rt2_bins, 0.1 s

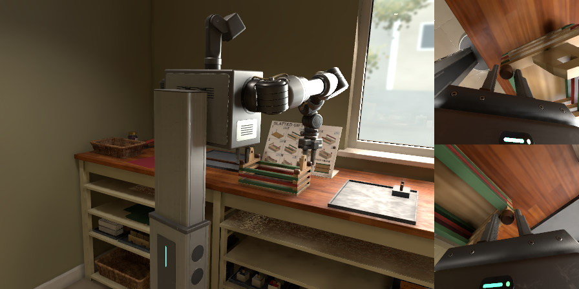R 600 -144 120, 0 0 -100, 93 -37 0, 35. L 376 95 120, 0 0 -100, 89 -46 0, 35. Base. Camera -904 -900 515, 73 66 -19, 68 -74 3

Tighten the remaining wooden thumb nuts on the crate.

0 128 128 128 128 128 174 175 128 128 128 128 128 172 175 128 128 128
